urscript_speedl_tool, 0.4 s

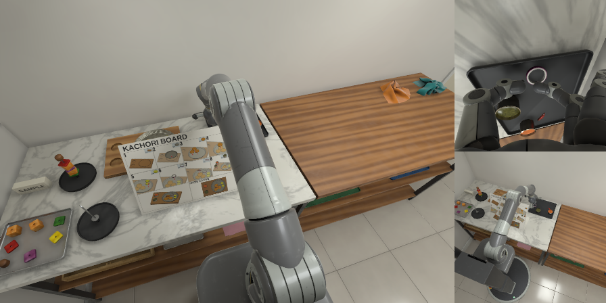R -53 795 814, 9 97 21, -15 -19 97, 13, tips 0 -21 157, 30 123 158, 0 16 159, -30 122 160. Base. Camera 828, 0 77 64, 100 0 0

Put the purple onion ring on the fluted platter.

speedl(in_tool([0.009, -0.009, 0.045, 0.00, 0.00, 0.00]), a=5)
rq_move(229)
set_thumb([0.000, 0.000, 0.000])
set_index([0.000, 0.000, 0.000])
set_middle([0.000, 0.000, 0.000])
set_ring([0.000, -0.003, 0.001])
set_base([0.000, 0.000, 0.000])
